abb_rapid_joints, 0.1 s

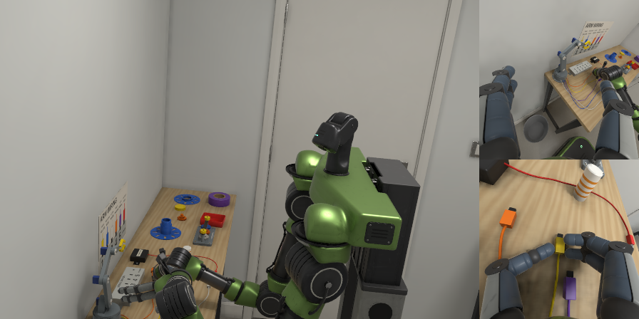R joints 4 4 107 -29 -74 135, 525 -418 8, -8 -81 -57, -91 -18 37, 12, tips 0 -15 127, 12 15 130, -12 15 130. L joints 20 18 137 97 -107 86, 499 140 315, 67 -63 -39, -63 -76 14, 126, tips 0 75 145, 12 -74 147, -12 -74 147. Torso joints 504. Base. Camera 255 1310 1046, 3 -95 -30, -99 -6 9
T_ROB_R: MoveAbsJ [4.1,4.1,107.2,-29.4,-73.9,135.3], vmax, fine, tool0;
T_ROB_R: g_MoveTo 12.4;
T_ROB_R: Set_thumb [0.0,-14.8,127.4];
T_ROB_R: Set_index [11.5,14.7,129.6];
T_ROB_R: Set_middle [-11.5,14.7,129.6];
T_ROB_L: MoveAbsJ [19.9,17.8,136.8,97.1,-106.6,85.8], vmax, fine, tool0;
T_ROB_L: g_MoveTo 126.1;
T_ROB_L: Set_thumb [0.0,75.2,145.4];
T_ROB_L: Set_index [11.5,-74.1,146.5];
T_ROB_L: Set_middle [-11.5,-74.1,146.5];
Set_torso [503.6];
Set_base [0.0,0.0,0.0];

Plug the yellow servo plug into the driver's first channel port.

T_ROB_R: MoveAbsJ [4.2,4.1,106.4,-29.5,-73.2,135.5], vmax, fine, tool0;
T_ROB_R: g_MoveTo 13.9;
T_ROB_R: Set_thumb [0.0,-16.7,130.0];
T_ROB_R: Set_index [11.5,15.5,131.2];
T_ROB_R: Set_middle [-11.5,15.5,131.2];
T_ROB_L: MoveAbsJ [19.9,17.8,136.7,97.1,-106.5,85.7], vmax, fine, tool0;
Set_base [-0.1,0.0,0.0];
